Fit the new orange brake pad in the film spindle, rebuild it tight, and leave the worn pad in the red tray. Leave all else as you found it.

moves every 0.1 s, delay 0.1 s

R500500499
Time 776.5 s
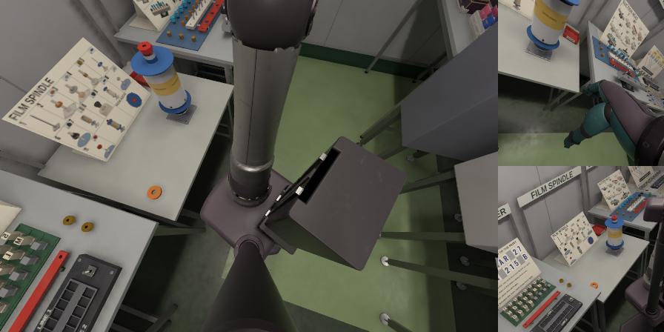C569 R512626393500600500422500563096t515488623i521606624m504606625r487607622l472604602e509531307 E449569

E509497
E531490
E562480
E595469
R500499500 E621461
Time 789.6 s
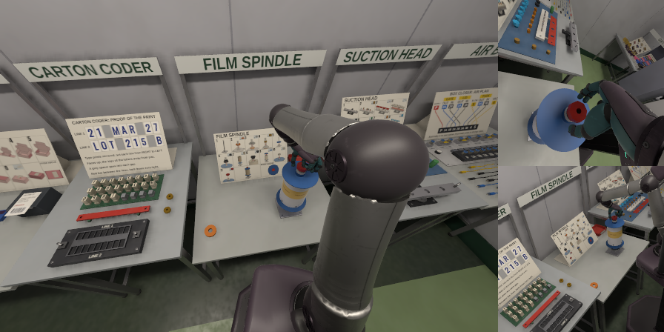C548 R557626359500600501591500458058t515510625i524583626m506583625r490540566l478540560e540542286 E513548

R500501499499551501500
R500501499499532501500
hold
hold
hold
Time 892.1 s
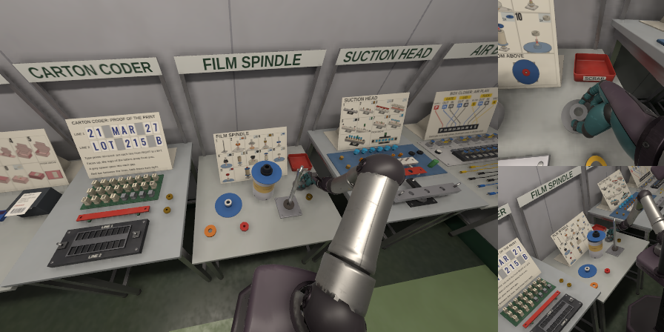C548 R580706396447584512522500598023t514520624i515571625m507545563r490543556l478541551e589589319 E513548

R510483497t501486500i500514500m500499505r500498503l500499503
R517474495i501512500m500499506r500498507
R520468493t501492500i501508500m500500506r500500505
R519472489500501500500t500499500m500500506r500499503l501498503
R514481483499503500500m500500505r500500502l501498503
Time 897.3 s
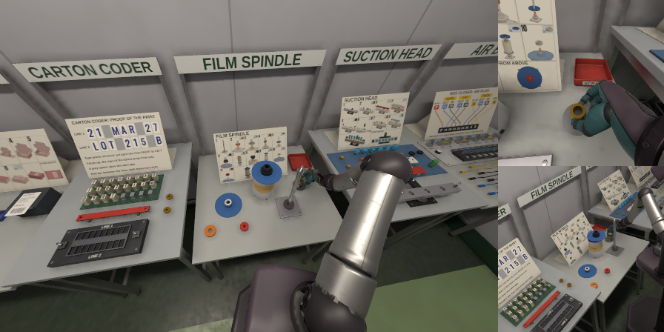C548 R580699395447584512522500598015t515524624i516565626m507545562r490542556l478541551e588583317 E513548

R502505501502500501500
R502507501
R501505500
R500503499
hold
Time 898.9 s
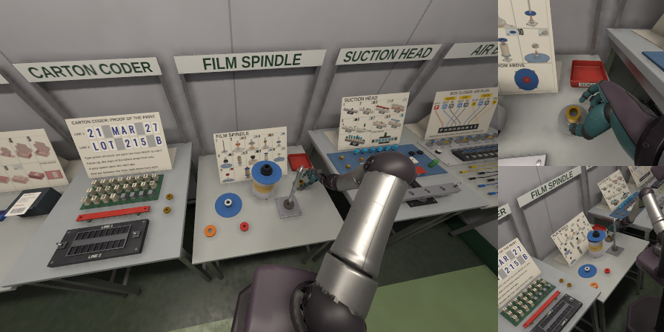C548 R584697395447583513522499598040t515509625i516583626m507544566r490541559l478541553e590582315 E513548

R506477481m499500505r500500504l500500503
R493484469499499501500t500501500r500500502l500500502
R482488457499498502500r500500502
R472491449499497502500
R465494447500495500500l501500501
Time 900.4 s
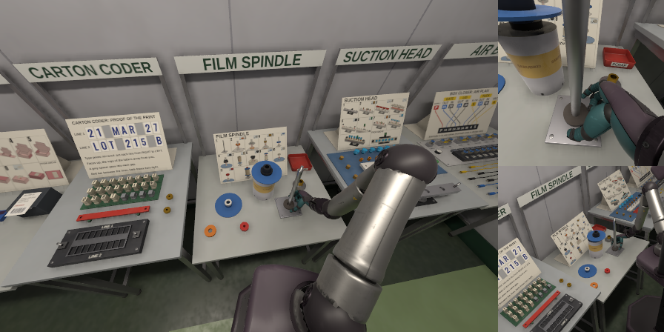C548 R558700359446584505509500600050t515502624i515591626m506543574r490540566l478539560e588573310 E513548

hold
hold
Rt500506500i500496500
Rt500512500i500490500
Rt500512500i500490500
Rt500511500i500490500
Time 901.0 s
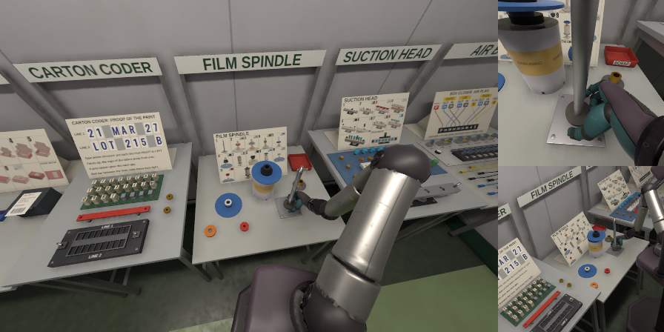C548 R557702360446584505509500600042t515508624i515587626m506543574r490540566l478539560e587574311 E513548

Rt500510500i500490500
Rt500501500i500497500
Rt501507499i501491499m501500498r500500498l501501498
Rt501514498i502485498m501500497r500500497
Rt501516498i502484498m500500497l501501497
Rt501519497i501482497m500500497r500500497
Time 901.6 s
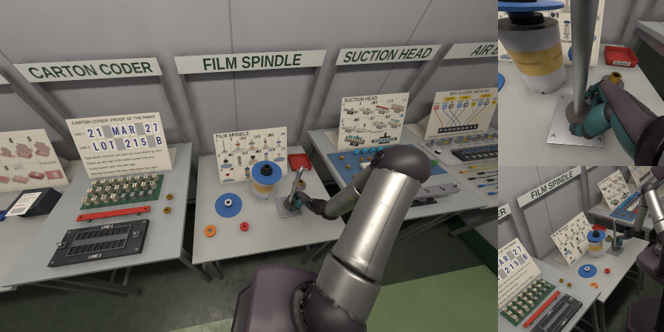C548 R557702360446584505509500600033t515514625i516580626m507543572r490540564l479540558e587574311 E513548

Rt501519497m500500497r500500497l500500498
Rm500500497l500500498
Rm500500497r500500497l500500498
hold
R500498499m500500497r500501497l500501498
R500489499
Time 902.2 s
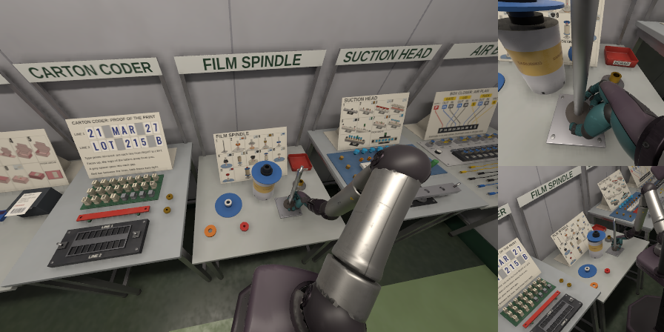C548 R557702360446584505509500600032t515514624i515580626m506543567r490540560l479540554e587574311 E513548

R500478499
R500463499m500501498r500501498l500501498
R500451500
R500444499
R500441499m500501499r500501499
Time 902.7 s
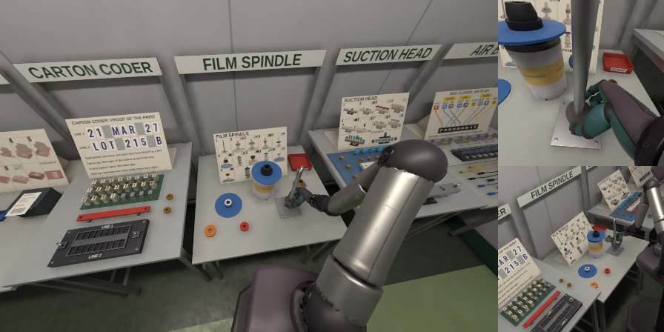C548 R557690360446584505509500600032t515514624i515580626m506544564r490542557l478542551e584564305 E513548

R500441499
R500440499
R500440499
R500440499
R500441499500499501500
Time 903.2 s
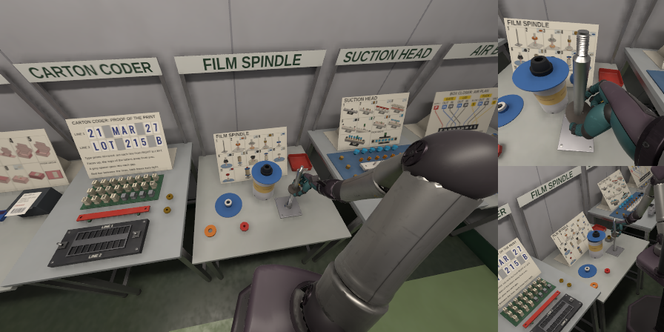C548 R557664360446584505510500600033t515514624i515580626m506545563r490543556l478542551e572546286 E513548

R500441499
R500441499
R500441499
R500442499
R500445500
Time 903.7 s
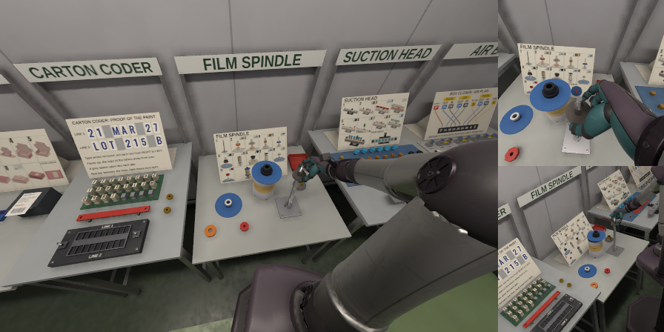C548 R557637360446584505509500600033t515514624i515580626m506545563r490543556l478542551e559537269 E513548

R502454503
R505466510500501500500
R512483524t500519497
R518497539500502500500
R522513548500503500500
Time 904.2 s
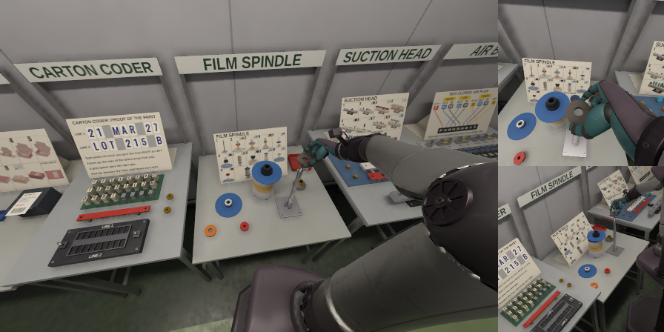C548 R559618364446584505510500600033t515514624i515580626m506545563r490543556l478542551e555535263 E513548

R521524549500504501500
R518536544501506500500
R515545538501507500500
R511551533501508500500
R510553532501508500500
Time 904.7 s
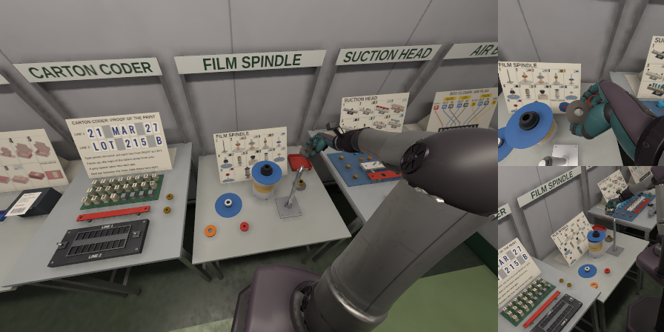C548 R567630384446584508516500599033t514514624i515580626m506545563r490543556l478542551e565542282 E513548

R510552535501508500500
R510549538501507500500
R511545543500506499500
R512541546500505499500
R513537549501505499500
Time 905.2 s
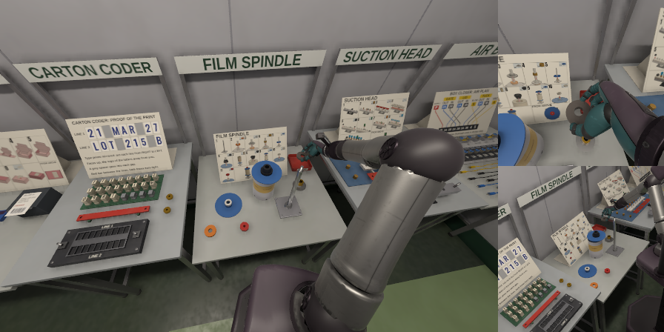C548 R573655404447584514527501596033t514514624i515580626m506545563r490543556l478542551e576560305 E513548

R514536550501505500500
R514536550501505500500
R514538549
R513541546501503499500
R512544542501503499500
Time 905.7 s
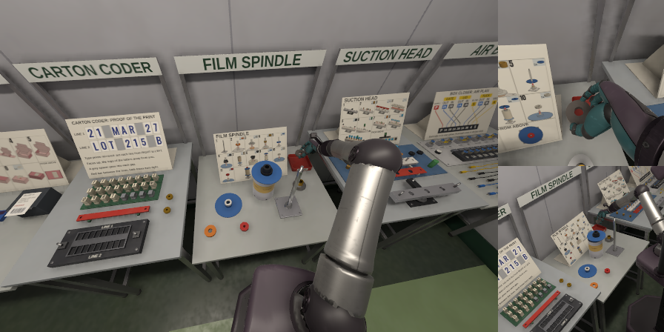C548 R579672426448584517532500595033t514514624i515580626m506545563r490543556l478542551e577583322 E513548

R509548533e495563527
R507549524501502500500
R504541513
R502530505
R501516501
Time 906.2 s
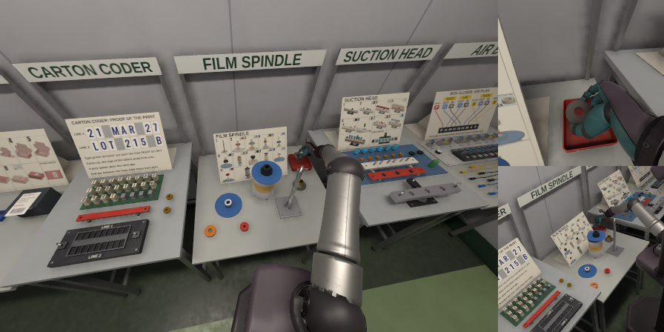C548 R582690438449584518534500594033t514514624i515580626m506545563r490543556l478542551e576603330 E513548

R500506499500501500500
hold
R500499499
hold
R501501499
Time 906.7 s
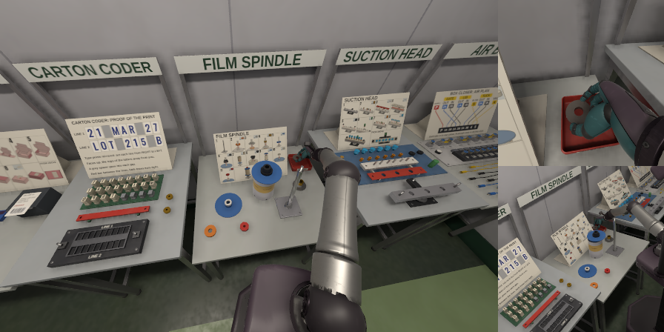C548 R582695439449584519535500594033t514514624i515580626m506545563r490543556l478542551e576607331 E513548

R502508500
R503516501
R502524501
R501526500
R500521499
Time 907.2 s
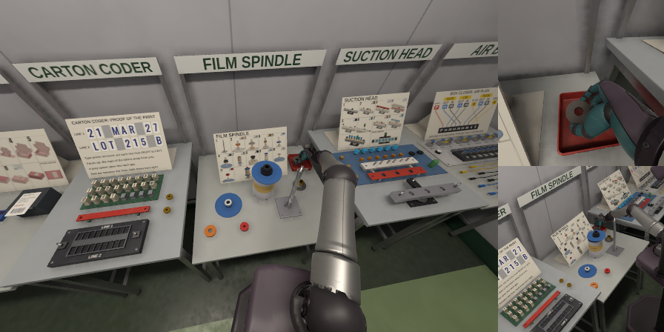C548 R583701440449584519535500594033t514514624i515580626m506545563r490543556l478542551e577612331 E513548

R500513499
R500506499
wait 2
R500499499t502514498i502486498
R500498499t500505500i500495500
Rt500499500i500501500
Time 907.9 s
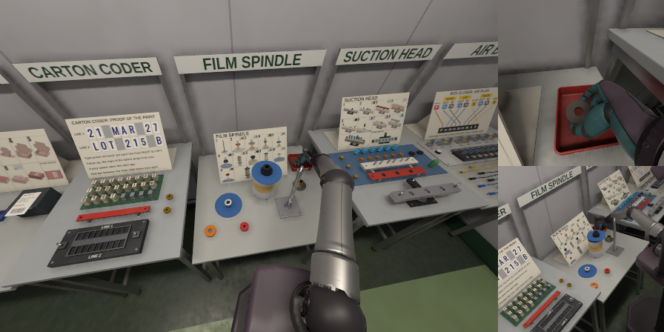C548 R583706440449584519535500594033t515514624i515580626m506545563r490543556l478542551e577618332 E513548

R500496499t500497500i500503500
R500489499t500495500i500505500
R500479499t500488500i500512500m500499505r500500503l501498502
R499465498t500490500i500509500m500499506r500499504l501498505
R498453496500499500500t501494500i501505500m500500506r500498507l500499504
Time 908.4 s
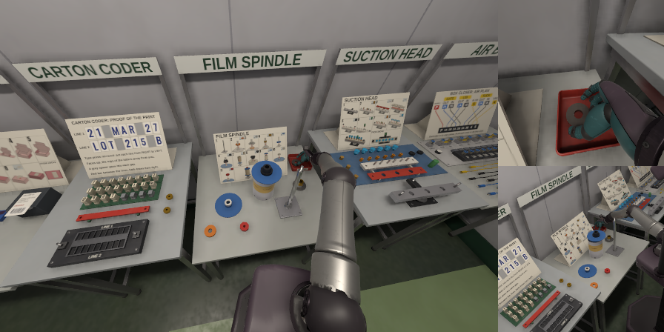C548 R583702440449584519535500594047t514505625i514590626m506544565r490542557l478540552e577615331 E513548

R495444491500497500500m500500506r500499504l500499503
R491441485500494499500i500499500m500499505r500500504l500500502
R486442478499491499500m500499504r500500502e493448488
R482445473499488499500l500500502e492450484
R478450468499486500500r500500502e493453482
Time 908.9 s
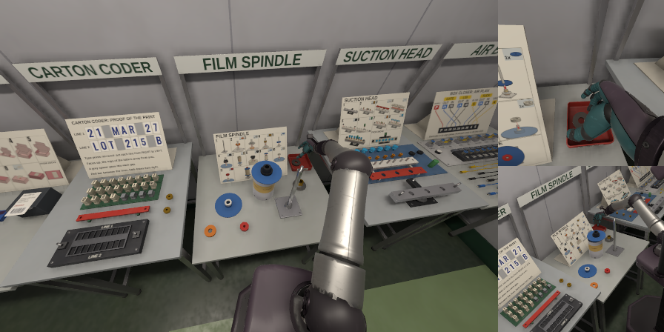C548 R578675433448585514526500597050t515502625i515591626m506543574r490541564l478540557e575589326 E513548

R475454465499484500500l500500502
R472457462498483500500r500500502
R469460461498482499500r500499501l501500501
R467464459499481499500
R465467458499480499500
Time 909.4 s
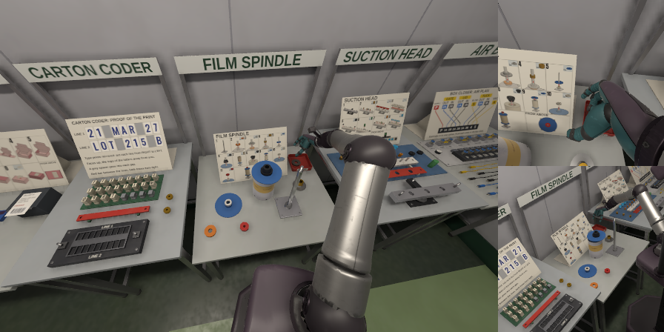C548 R567657418448585501504501600050t515502625i515591626m506543574r490540566l479539559e572573318 E513548

R462471458499480499500
R460473458499479499500
R457477459499479500500
R455481460499479500500
R452486461499479500500
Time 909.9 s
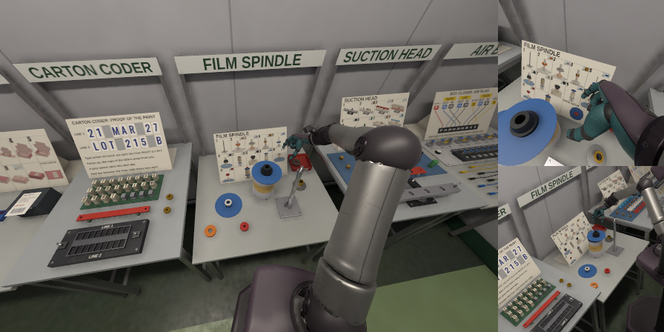C548 R550645399451586485473502596050t515502625i515591626m506543574r490540566l479539559e568559307 E513548

R449490463499479500500
R447495465499479500500e483491494
R446499467499480500500
R444504469499480500500
R444508471499481500500
